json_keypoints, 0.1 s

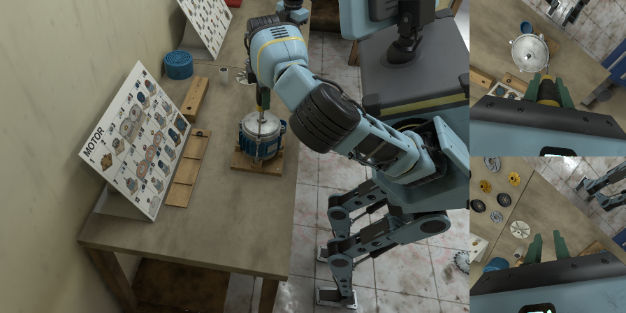R 395 -352 232, 0 0 -100, -77 64 0, 24. L 432 87 288, -6 -3 -100, -36 93 -1, 29. Base. Camera 374 877 927, 12 -66 -74, -98 -18 1
{"right": {"points": [394.4, -351.8, 352.1, 411.5, -365.7, 232.2, 377.9, -337.6, 232.1]}, "left": {"points": [439.7, 91.3, 407.8, 423.5, 110.1, 287.9, 441.0, 64.4, 288.3]}, "base": [0.0, 0.0, 0.000]}

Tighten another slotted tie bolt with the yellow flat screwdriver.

{"right": {"points": [395.4, -351.9, 352.2, 412.5, -365.8, 232.2, 378.9, -337.8, 232.1]}, "left": {"points": [442.0, 90.7, 399.7, 434.5, 99.8, 279.9, 431.6, 80.0, 280.3]}, "base": [0.1, -0.2, 0.000]}
